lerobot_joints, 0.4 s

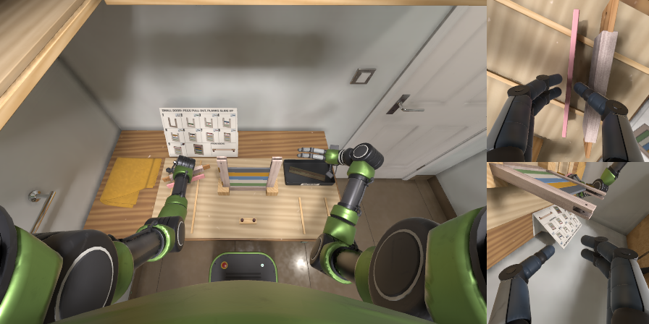R joints 28 4 101 34 -90 -110, 536 -249 342, 33 88 -35, -33 45 83, 39, tips 0 -29 145, 12 28 146, -12 27 146. L joints 4 12 59 -27 -41 -155, 547 314 70, -14 17 -98, 94 32 -8, 17, tips 0 18 145, 12 -17 146, -12 -17 147. Torso joints 834. Base. Head 0 60. Camera 100 -1 1042, 49 0 -87, 0 -100 0
{"right_j1.pos": 28.3, "right_j2.pos": 4.3, "right_j3.pos": 101.1, "right_j4.pos": 34.1, "right_j5.pos": -89.6, "right_j6.pos": -110.2, "right_grip.pos": 31, "right_thumb_x.pos": 0.0, "right_thumb_y.pos": -28.9, "right_thumb_z.pos": 145.3, "right_index_x.pos": 11.5, "right_index_y.pos": 27.8, "right_index_z.pos": 146.4, "right_middle_x.pos": -11.5, "right_middle_y.pos": 27.4, "right_middle_z.pos": 146.5, "left_j1.pos": 4.3, "left_j2.pos": 12.3, "left_j3.pos": 59.3, "left_j4.pos": -27.1, "left_j5.pos": -41.4, "left_j6.pos": -154.5, "left_grip.pos": 14, "left_thumb_x.pos": 0.0, "left_thumb_y.pos": 17.7, "left_thumb_z.pos": 145.4, "left_index_x.pos": 11.5, "left_index_y.pos": -16.8, "left_index_z.pos": 146.3, "left_middle_x.pos": -11.5, "left_middle_y.pos": -16.5, "left_middle_z.pos": 146.7, "t1.pos": 833.5, "forward.pos": 0.0, "left.pos": 0.0, "turn_left.pos": 0.0, "pan.pos": 0.0, "tilt.pos": 60.3}

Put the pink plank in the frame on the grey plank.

{"right_j1.pos": 28.4, "right_j2.pos": 4.3, "right_j3.pos": 101.1, "right_j4.pos": 34.1, "right_j5.pos": -89.7, "right_j6.pos": -110.3, "right_grip.pos": 31, "right_thumb_x.pos": 0.0, "right_thumb_y.pos": -29.1, "right_thumb_z.pos": 145.9, "right_index_x.pos": 11.5, "right_index_y.pos": 28.2, "right_index_z.pos": 146.5, "right_middle_x.pos": -11.5, "right_middle_y.pos": 27.7, "right_middle_z.pos": 146.6, "left_j1.pos": 4.6, "left_j2.pos": 13.8, "left_j3.pos": 54.1, "left_j4.pos": -28.9, "left_j5.pos": -37.7, "left_j6.pos": -152.3, "left_grip.pos": 4, "left_thumb_x.pos": 0.0, "left_thumb_y.pos": 10.8, "left_thumb_z.pos": 145.4, "left_index_x.pos": 11.5, "left_index_y.pos": -10.4, "left_index_z.pos": 146.4, "left_middle_x.pos": -11.5, "left_middle_y.pos": -9.9, "left_middle_z.pos": 146.8, "t1.pos": 833.5, "forward.pos": 0.0, "left.pos": 0.1, "turn_left.pos": 0.0, "pan.pos": 0.1, "tilt.pos": 60.3}
